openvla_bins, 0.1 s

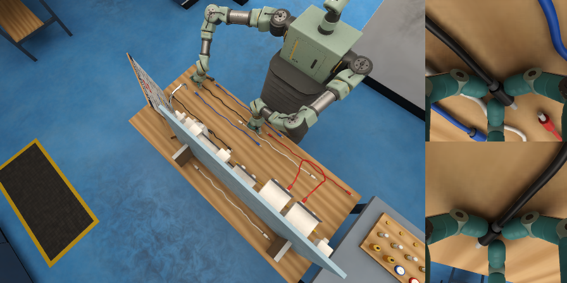R -108 -426 1529, -20 17 96, -71 66 -26, 16, tips 0 -17 133, 12 8 132, -14 9 133. L 288 -79 1388, 15 50 85, 70 -66 27, 17, tips 0 17 133, 14 -9 132, -14 -9 133. Base. Camera 1301, -5 -33 -94

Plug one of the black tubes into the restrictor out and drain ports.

128 128 128 128 128 128 0 128 132 125 123 125 124 133 125 124 128 128 128 128 128 128 0 128 125 125 123 130 124 132 131 124 128 128 128
